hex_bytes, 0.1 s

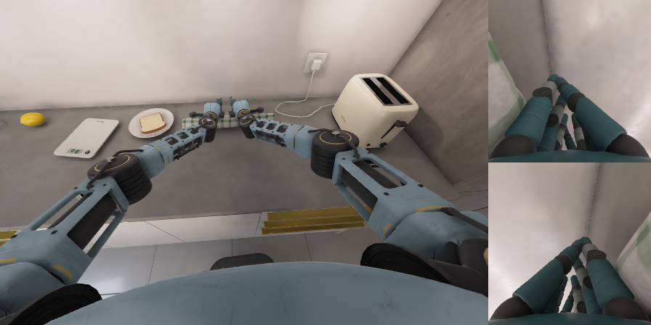R -37 461 651, -26 19 95, 5 98 -19, 0, tips 18 15 132, 19 23 141, -19 11 140, -19 -12 140. L -127 461 641, 3 19 98, 1 -98 19, 0, tips 18 -15 131, 19 -23 141, -19 -11 140, -19 10 139. Base. Camera 540, 0 83 56, 100 0 0

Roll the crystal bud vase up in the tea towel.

8007E47FB800800800FFF7F67F180E8008008008008008008008008008018137FF800800800FFF800800800800800800800800800800800800800800800
